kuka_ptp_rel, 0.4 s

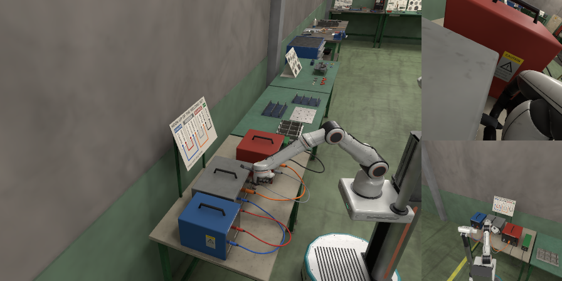R joints -9 44 82 -65 87 119, 694 -57 64, 17 -10 -98, -40 -92 2, 5, tips 25 47 154, 26 82 156, 9 65 89, -14 61 79, -31 60 72. Torso joints 559. Base. Camera 798 1454 1318, 10 -85 -52, -99 -10 -3

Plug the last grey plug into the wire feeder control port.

PTP_REL {A1 0.23, A2 0.63, A3 -1.08, A4 -0.11, A5 0.30, A6 -0.57}
GRIP(0.0)
SET_thumb({thumb_x -0.8, thumb_y 3.1, thumb_z -1.3})
SET_index({index_x 0.8, index_y -3.4, index_z -1.8})
